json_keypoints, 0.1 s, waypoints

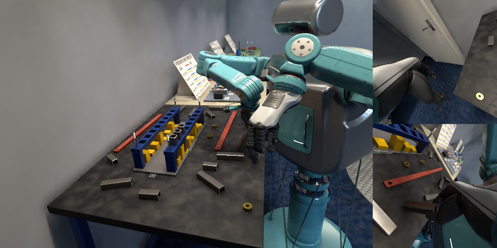R 315 -43 93, -16 7 -99, -45 -89 0, 9, tips 17 30 124, 16 64 125, 7 45 63. L 516 298 223, 0 0 -100, -94 -35 0, 28, tips 15 -17 124, 15 -76 126, 6 -43 74. Base. Camera 818 674 502, -30 -87 -39, -93 36 -8
{"right": {"points": [333.5, -51.6, 211.4, 321.4, -29.6, 93.1, 308.3, -55.8, 93.2], "thumb": [16.5, 30.0, 123.5], "index": [16.3, 64.0, 124.6], "middle": [6.5, 44.6, 63.2]}, "left": {"points": [516.6, 298.5, 343.1, 494.1, 290.1, 223.1, 538.8, 306.6, 223.0], "thumb": [14.9, -17.2, 124.3], "index": [15.5, -76.1, 125.6], "middle": [6.2, -43.5, 73.8]}, "base": [0.0, 0.0, 0.000]}

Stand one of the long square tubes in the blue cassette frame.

{"right": {"points": [334.4, -51.9, 213.2, 319.6, -33.7, 95.1, 310.7, -51.5, 95.1], "thumb": [19.0, 51.8, 115.6], "index": [19.2, 42.7, 116.8], "middle": [6.5, 44.7, 63.2]}, "left": {"points": [516.7, 297.9, 343.2, 494.2, 289.5, 223.3, 538.8, 306.0, 223.2], "thumb": [15.1, -16.5, 124.3], "index": [15.4, -76.6, 125.6], "middle": [6.2, -43.9, 73.5]}, "base": [-0.1, -0.2, 0.000]}
